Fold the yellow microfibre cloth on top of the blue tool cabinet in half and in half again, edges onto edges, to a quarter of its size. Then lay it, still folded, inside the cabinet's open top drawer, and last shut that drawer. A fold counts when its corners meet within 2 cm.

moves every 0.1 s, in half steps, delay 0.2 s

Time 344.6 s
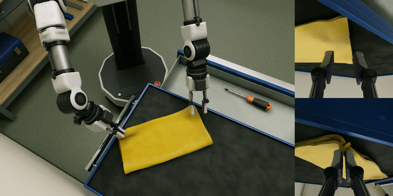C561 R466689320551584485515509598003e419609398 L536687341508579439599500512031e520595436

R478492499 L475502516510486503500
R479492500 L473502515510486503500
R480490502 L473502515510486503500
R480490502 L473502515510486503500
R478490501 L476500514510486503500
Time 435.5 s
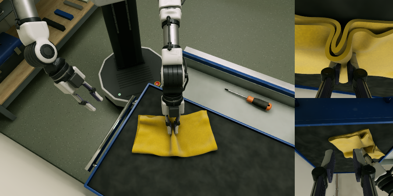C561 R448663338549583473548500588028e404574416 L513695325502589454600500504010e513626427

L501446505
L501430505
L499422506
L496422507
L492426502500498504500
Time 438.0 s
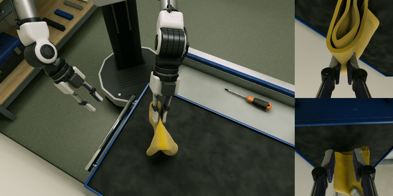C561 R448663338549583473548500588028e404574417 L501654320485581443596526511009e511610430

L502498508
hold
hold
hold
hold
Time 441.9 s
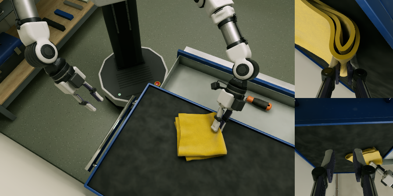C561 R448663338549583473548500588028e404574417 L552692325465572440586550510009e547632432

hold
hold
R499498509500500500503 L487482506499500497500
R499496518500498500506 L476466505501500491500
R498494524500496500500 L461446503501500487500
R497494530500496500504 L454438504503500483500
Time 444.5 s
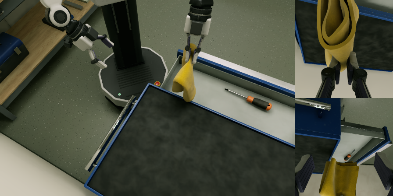C561 R455666389557581490517500599090e411557439 L528649372487588454595498470009e516563464

R512508548500490500500 L489534572512522502500
R508508542 L491542557510512506500
R507506532500496500500 L494552538509504508500
R503506523 L497560526508502509500
R502504517501496498500 L498564515508502509500
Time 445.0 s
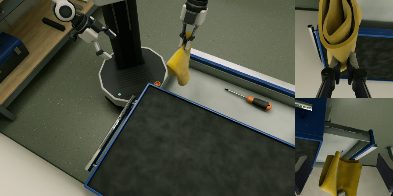C561 R457668401558581494510500600095e419556444 L525656390479591465588502453009e517559469

R501504514 L499566511507500508500
R502504517 L499566509507500508500
R502504517500498500500 L499562511505500507500
R502502513 L499546509506500506500
R499500509500498500500 L499532509
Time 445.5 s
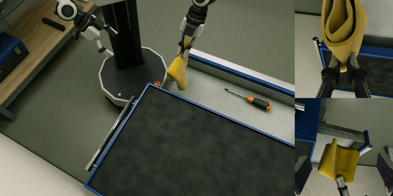C561 R458670406559581496507500600095e422556445 L525672394472592471588512453009e523565462

hold
L498506503
hold
hold
hold
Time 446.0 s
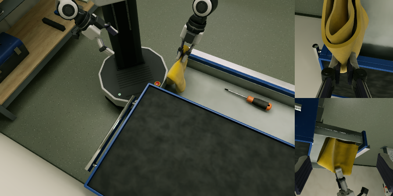C561 R458670407559581496506500600095e423556446 L525679395470592473587515454009e525568457

hold
hold
R499500502 L498498499
R498500499 L499498497
hold
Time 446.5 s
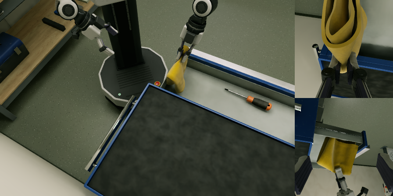C561 R458670407559581496506500600095e423556446 L525680395470592474587515454009e525569457

hold
hold
R500498504
hold
hold
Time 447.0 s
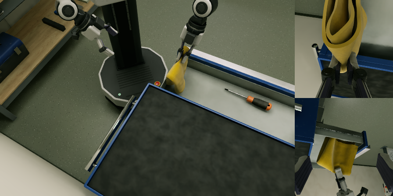C561 R458670407559581496506500600095e423556445 L525680394470592474587515454009e526569457

hold
hold
hold
hold
hold
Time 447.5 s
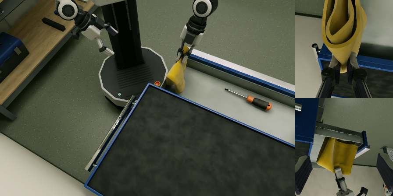C561 R458670407559581496506500600095e423556446 L525680394470592474587515454009e526569457

hold
L503514499501502503500
L506532494
L519546483502500504500
L531550474501500505500
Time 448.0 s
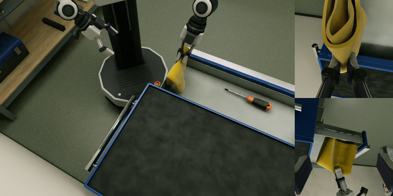C561 R458670407559581496506500600095e423556446 L525680394469592474587516453009e526570456

L538548469501500505500
L541548468501500505500
L545544470501500505500
L546544471503500506500
L549542471503498506500
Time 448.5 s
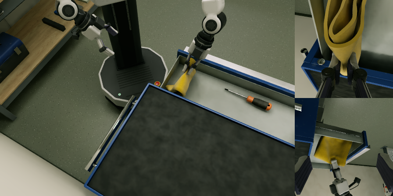C561 R458670407559581496506500600095e423556446 L532693387465591476586521453009e537581448

L548542472503498506500
L548542472501498505500
L548542472501500505500
L551542472502500504500
L551540472
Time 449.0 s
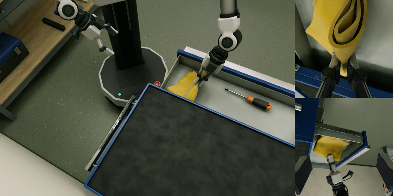C561 R458670407559581496506500600095e423556446 L545704380460589479585527454009e550597443

L553538473501498503500
L553536473501498503500
L555532472501500503500
L555526472
L544516475
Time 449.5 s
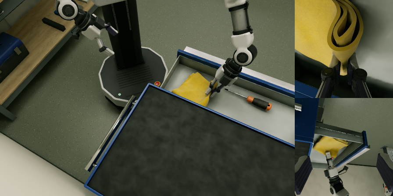C561 R458670407559581496506500600095e423556446 L558714372457588481584531455009e557615439

L530508485
L513500494
hold
L497496501
hold
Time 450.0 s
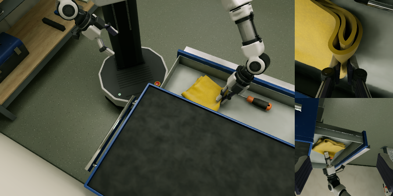C561 R459670407559581496506500600095e423556446 L568718367456588481583532455009e561629438

hold
hold
L488486509497498501500
L477474517496498502500
L464460523494498503500
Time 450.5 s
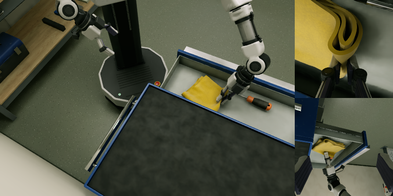C561 R459670407559581496506500600095e423556446 L568718367456588481583531455009e561629438

L457456526494498503500
L456452528494496503500
L455450530494498503500
L455450530494498503500
L455452530494498503500
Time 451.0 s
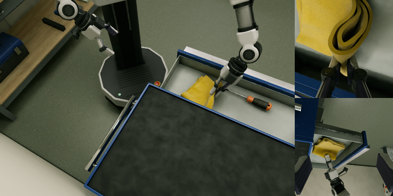C561 R458670407559581496506500600095e423556446 L559709372456586474584530455009e560612441

L458452529494498503500
L458452529494498503500
L456452528492500502500
L455452530492500502500
L454452531493500500500
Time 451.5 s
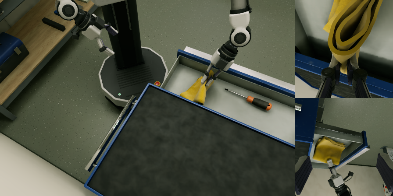C561 R458670407559581496506500600095e423556446 L549697379455583467585528456009e557595447

L454454531493498500500
L454456531494498499500
L454458531494500499500
L456456532494500499500
L457458531494500499500
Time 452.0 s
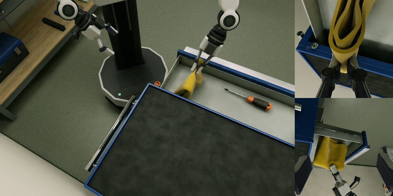C561 R458670407559581496506500600095e423556446 L538686386456581461586524455009e550581454

L465468526495500497500
L476478518
L488488509
hold
hold
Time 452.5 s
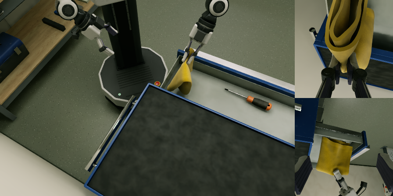C561 R458670407559581496506500600095e423556446 L530679392458580458586521454009e541571459

hold
L498498503498500499500
hold
hold
hold
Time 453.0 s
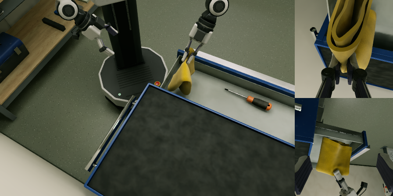C561 R458670407559581496506500600095e423556446 L530678392458580458586521454009e541570460

hold
hold
hold
hold
hold
